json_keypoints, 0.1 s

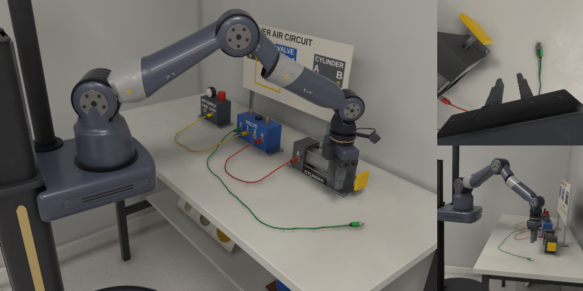R 598 -305 870, 0 1 -100, -31 -95 -1, 31. Base. Camera -207 -975 1460, 48 76 -44, 85 -53 1
{"arm": {"points": [598.1, -305.7, 989.6, 605.8, -280.5, 869.7, 590.0, -329.5, 869.5]}, "base": [0.0, 0.0, 0.000]}

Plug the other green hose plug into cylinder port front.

{"arm": {"points": [593.5, -357.6, 984.7, 603.3, -334.2, 864.7, 583.3, -381.6, 864.8]}, "base": [-0.1, 0.0, 0.000]}
